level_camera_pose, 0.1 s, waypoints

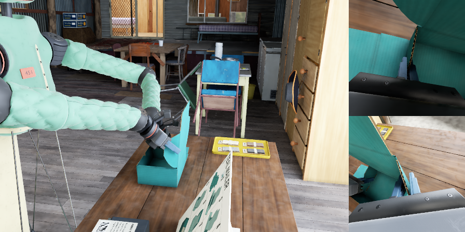R 10 484 1115, 67 67 32, 41 2 -91, 15. L -3 627 1358, 46 88 -9, -17 0 -98, 3. Base. Camera 646, 0 30 95, 100 -1 0
R503621529567567532541502409015 L499657589546588491483500402003 B500500500

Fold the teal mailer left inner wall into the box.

R498621530571567522529501404028 L499659589548588491482500402000
